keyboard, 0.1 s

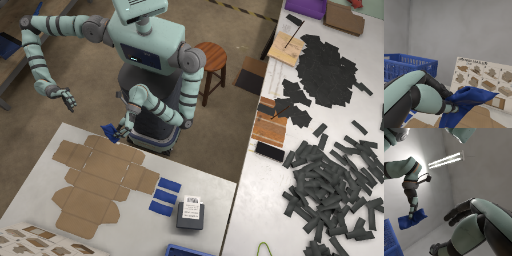R -434 985 527, 60 29 -75, 44 -90 0, 45, tips 13 10 105, 18 68 106, 3 68 105. L -230 978 403, -71 53 -47, -43 21 88, 0, tips 11 -33 106, 18 -42 106, 4 -43 106. Base. Camera 1992, 9 91 41, 100 -10 0

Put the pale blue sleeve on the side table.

R> a9 f9 s1 i3 x9 thumb 0 -5 0 index 0 8 0 middle 0 8 0 L> d26 f10 s7 k2 e1 l4
